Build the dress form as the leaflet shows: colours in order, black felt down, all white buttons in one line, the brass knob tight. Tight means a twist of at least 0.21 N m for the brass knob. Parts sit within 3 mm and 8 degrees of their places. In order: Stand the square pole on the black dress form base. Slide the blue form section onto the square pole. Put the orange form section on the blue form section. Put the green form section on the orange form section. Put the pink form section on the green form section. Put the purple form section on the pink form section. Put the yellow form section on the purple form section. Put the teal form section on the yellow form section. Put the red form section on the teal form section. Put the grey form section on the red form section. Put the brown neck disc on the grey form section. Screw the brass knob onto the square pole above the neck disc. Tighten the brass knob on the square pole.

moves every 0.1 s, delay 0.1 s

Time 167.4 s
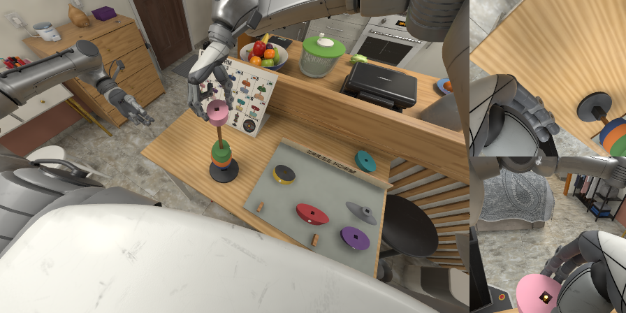C559 R486574332521591465410504456055t512512635i526584636m506582636r489543571e564509315 L416607359581507441506400497027t514477634i525434637m507433637r489457572e359555301

R500501498500501500500
R501501498500503500500
R502501498500500500500
R502501498500496501500
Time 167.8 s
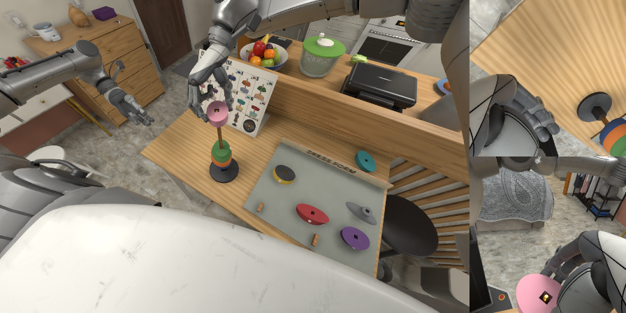C559 R486575332521591464409504458055t512512635i526584636m506582636r489543571e565509315 L416608359581507441506400497027t514477634i525434637m507433637r489457572e359555301

R501501498500499500500
R500501499501503500500
R501501499
R501502498500500500500
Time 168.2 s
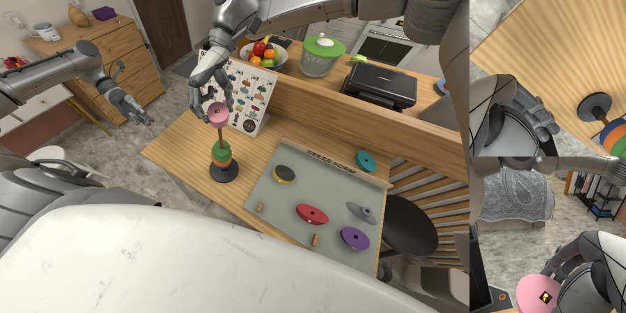C559 R486576332520591465410504458055t512512635i526584636m506582636r489543571e566510315 L416608359581507441506400497027t514477634i525434637m507433637r489457572e359555301

R501503497500499500500
R500502498
R501501499
hold
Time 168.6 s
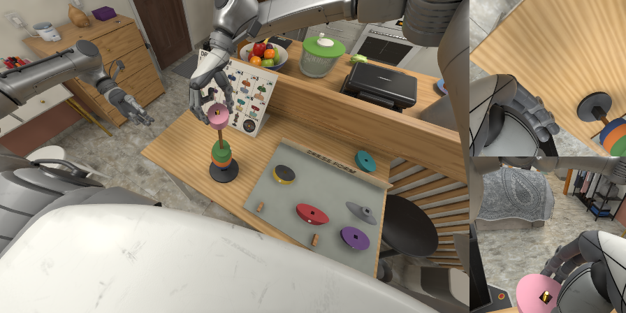C559 R486577332521591465410504457055t512512635i526584636m506582636r489543571e565511315 L416608359581507441506400497027t514477634i525434637m507433637r489457572e359555301

R501499498
hold
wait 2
R501503498
R502508498
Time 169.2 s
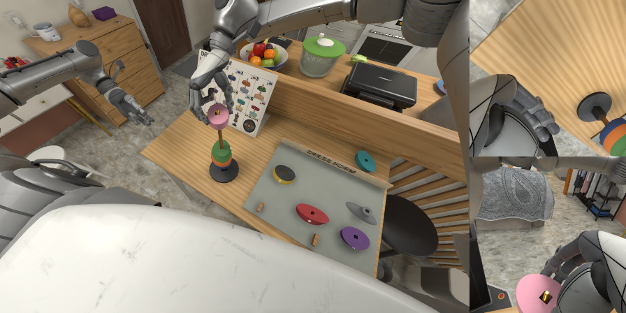C559 R486577332521591465410504457055t512512635i526584636m506582636r489543571e565511315 L416608359581507441506400497027t514477634i525434637m507433637r489457572e359555301

R501515499
R501522499
R501531499
R501537499
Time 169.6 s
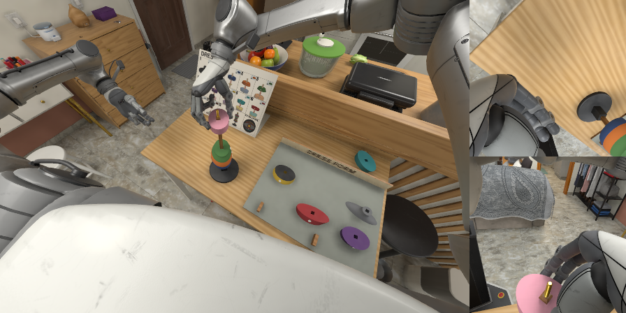C559 R486585332521591465410504457054t512512635i526584636m506582636r489543571e565517317 L416608359581507441506400497027t514477634i525434637m507433637r489457572e359555302

R501540498
R501538498
R501534498
R500529499
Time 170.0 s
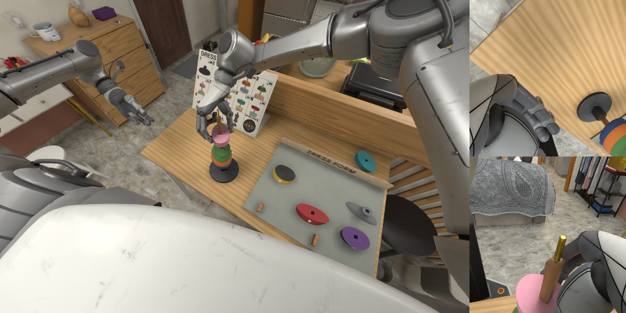C559 R486603332521591464410504457054t512512635i526584636m506582636r489543571e564527319 L416608358581507441506400497027t514477634i525434637m507433637r489457572e359555301

R500522498
R501516497
R501510497
R501505498
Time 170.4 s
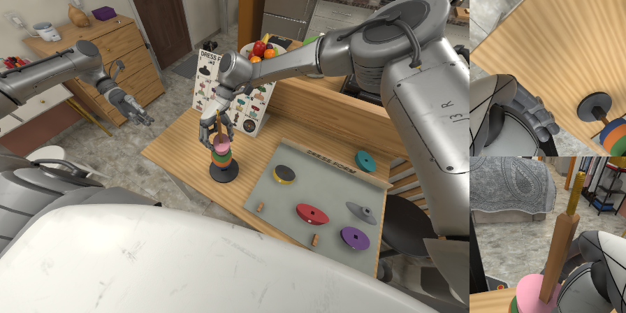C559 R486612332521591465410504457054t512512635i526584636m506582636r489543571e563533320 L416608358581507441506400497027t514477634i525434637m507433637r489457572e359555301

R501501498
hold
hold
hold
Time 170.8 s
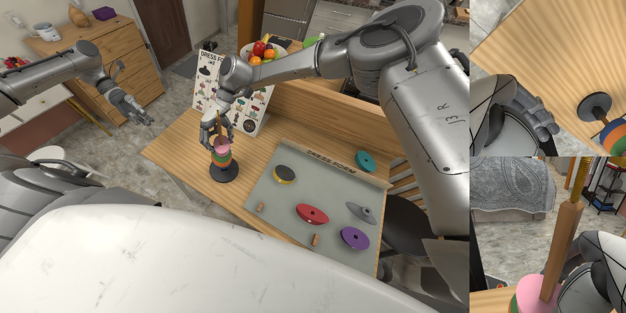C559 R486613332520591465410504457054t512512635i526584636m506582636r489543571e563533320 L416608359581507441506400497027t514477634i525434637m507433637r489457572e359555302

Rt497483498i500514500m500512501
Rt497479498i499514500m499513502
Rt497479497i498515499m499514501
Rt499492498i500509499m500511499
Rt501504500i500503500
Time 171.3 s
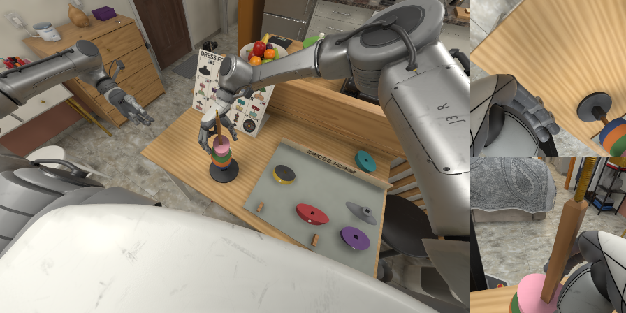C559 R486613332521591465410504457090t509492632i524600635m505597637r489543571e563533320 L416608359581507441506400497027t514477634i525434637m507433637r489457572e359555301

Rt501509501i501499500m501503498
Rt501508501
Rt501505501i500498500m501499500
hold
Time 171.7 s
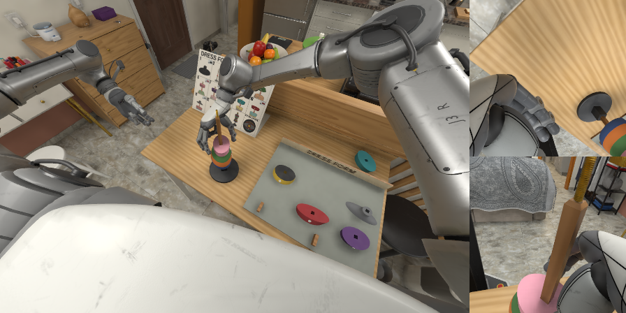C559 R486613332521591465410504457082t511501634i525599635m506600635r489543571e563533320 L416608358581507441506400497027t514477634i525434637m507433637r489457572e359555301

hold
R498488503t500501500
R495477510
R489473524
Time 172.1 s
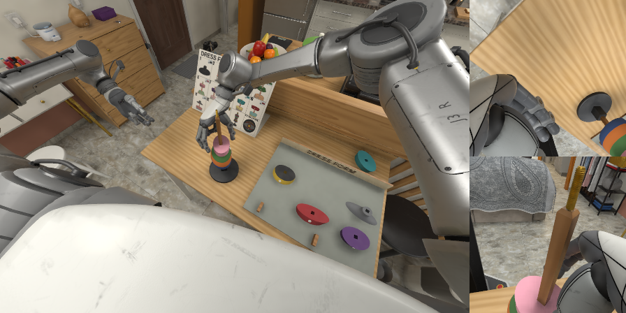C559 R485608334520591465410504457080t511503634i525599635m507599636r489543571e561531320 L416607358581507441506400497027t514477634i525434637m507433637r489457572e359555301

R485475535
R485481534
R487487528
R491491520
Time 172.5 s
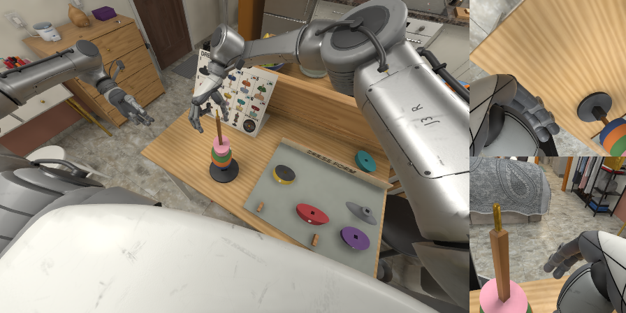C559 R479600348520591464410503457080t511503634i525599635m507599636r489543571e548535320 L416608358581507441506400497027t514477634i525434637m507433637r489457572e359555301

R493494513
R496496507
R498498502
hold
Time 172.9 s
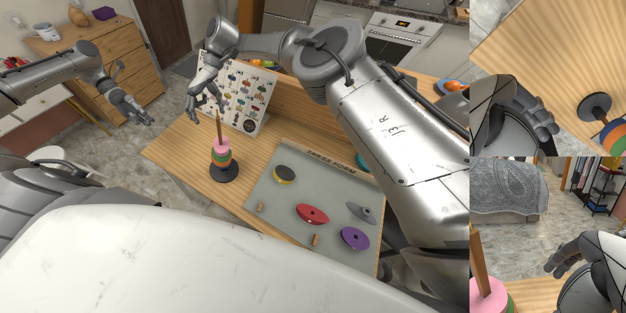C559 R476598353520591465410503457080t511503634i525599635m507599636r489543571e540539319 L416607358581507441506400497027t514477634i525434637m507433637r489457572e359555301

hold
R502499498
hold
B500501499
B500505490
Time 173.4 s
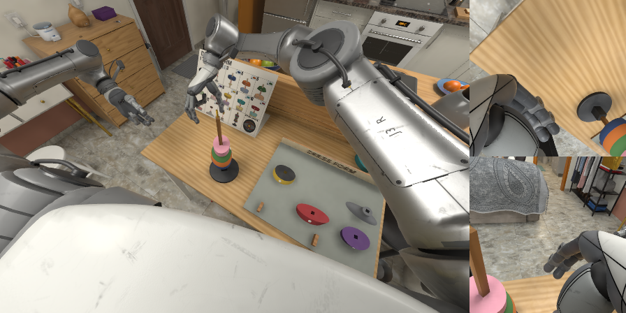C559 R476598353521591465410504457080t511503634i525599635m507599636r489543571e540539319 L416607358581507441506400497027t514477634i525434637m507433637r489457572e359555302

B500513473
B501521456
B501526445
B501527442
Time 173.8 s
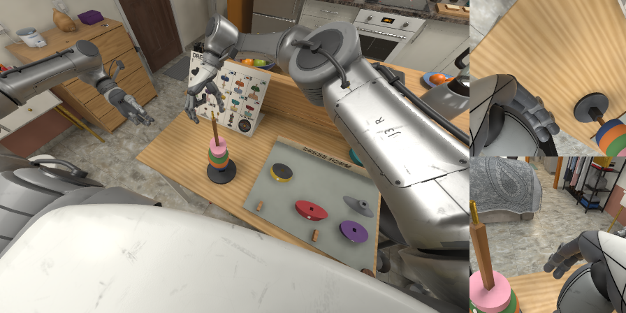C559 R476598354521591465410504457080t511503634i525599635m507599636r489543571e540539319 L416607359581507441506400496027t514477634i525434637m507433637r489457572e359555306

B501525447
B501519460
B500510478
hold
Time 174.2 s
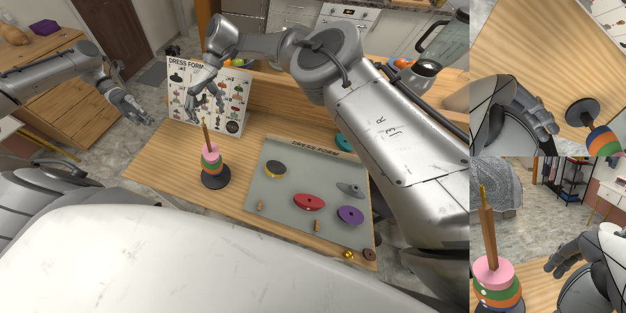C559 R477598353521591465410504457080t511503634i525599635m507599636r489543571e541538318 L417608358581507441506400497027t514477634i525434637m507433637r489457572e359555301

hold
hold
hold
hold
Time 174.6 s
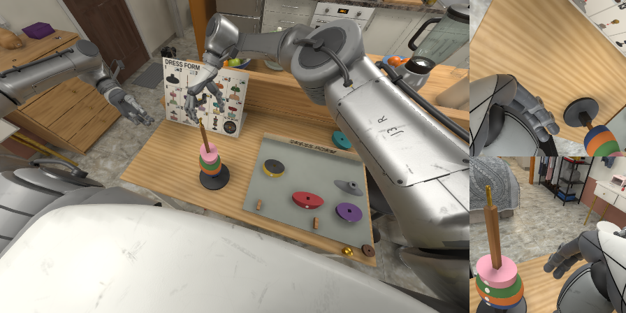C559 R476598354520591465410504457080t511503634i525599635m507599636r489543571e539539319 L416607358581507441507400496027t514477634i525434637m507433637r489457572e358555302

hold
R501499497
hold
hold
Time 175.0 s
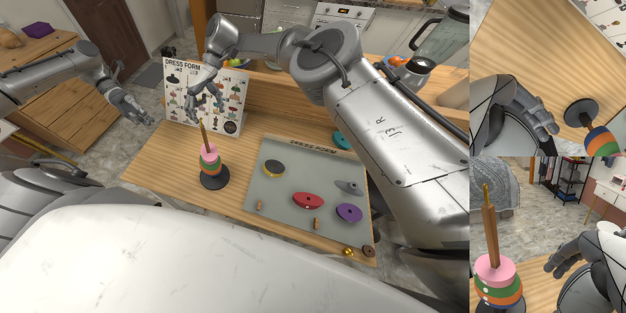C559 R476598353521591465410504457080t511503634i525599635m507599636r489543571e540539319 L416608358581507441506400497027t514477634i525434637m507433637r489457572e359555301

R502499497t500499500i501501500m500501500
R508501498499504501500t500498500i501503500m500502500
R516503498497508502500
R527505499496513504500
